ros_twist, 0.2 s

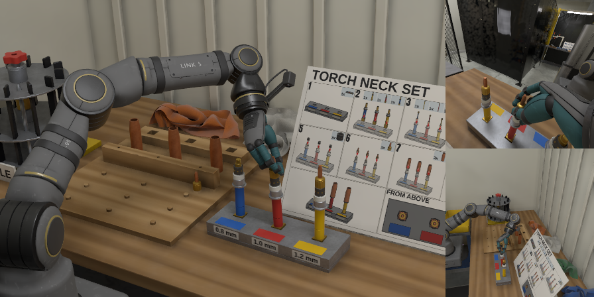R 457 -244 149, 5 -55 -84, -100 -8 0, 0, tips 15 39 102, 21 52 103, 5 24 81. Base. Camera -610 -789 792, 76 47 -45, 51 -86 -5

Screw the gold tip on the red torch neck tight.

twist: {linear: {x: 0.000, y: 0.002, z: -0.001}, angular: {x: 0.00, y: 0.00, z: 0.00}}
gripper: {position: 0.013}
thumb: {thumb_x: 0.003, thumb_y: -0.040, thumb_z: -0.001}
index: {index_x: -0.007, index_y: 0.020, index_z: -0.004}
middle: {middle_x: -0.002, middle_y: 0.008, middle_z: 0.006}
cmd_vel: {linear: {x: 0.000, y: 0.000}, angular: {z: 0.00}}
